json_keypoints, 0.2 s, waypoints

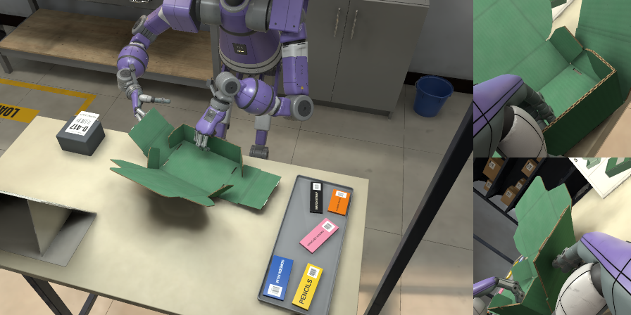R 388 -202 895, 6 99 -14, 99 -7 -7, 96, tips 15 -12 123, 21 104 125, 4 107 125, -13 107 121. L 446 -7 857, -4 -1 -100, -92 40 3, 39, tips 15 -20 124, 21 -74 126, 4 -74 125, -13 -74 121. Base. Camera 1414 398 1916, -64 -20 -74, -28 96 -2
{"right": {"points": [380.4, -320.2, 911.3, 330.4, -197.3, 899.0, 445.8, -205.9, 890.9], "thumb": [15.0, -12.5, 122.9], "index": [20.8, 104.1, 124.8], "middle": [4.2, 106.7, 125.3], "ring": [-12.8, 107.1, 121.3]}, "left": {"points": [451.2, -5.2, 977.3, 419.1, 5.3, 858.4, 473.4, -18.4, 856.4], "thumb": [14.9, -19.8, 124.4], "index": [20.9, -74.0, 125.5], "middle": [4.1, -74.1, 125.1], "ring": [-12.5, -74.5, 121.4]}, "base": [0.0, 0.0, 0.000]}

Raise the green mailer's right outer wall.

{"right": {"points": [380.2, -320.1, 911.0, 330.1, -197.1, 898.9, 445.5, -205.7, 890.8], "thumb": [15.0, -12.7, 123.1], "index": [20.9, 106.1, 124.7], "middle": [4.2, 105.9, 125.0], "ring": [-12.8, 107.0, 121.4]}, "left": {"points": [452.0, -3.3, 1010.3, 420.0, 7.1, 891.4, 473.9, -16.5, 889.4], "thumb": [15.0, -19.9, 124.4], "index": [21.1, -74.5, 125.5], "middle": [4.1, -74.2, 125.0], "ring": [-12.5, -74.1, 121.8]}, "base": [0.1, 0.0, 0.000]}
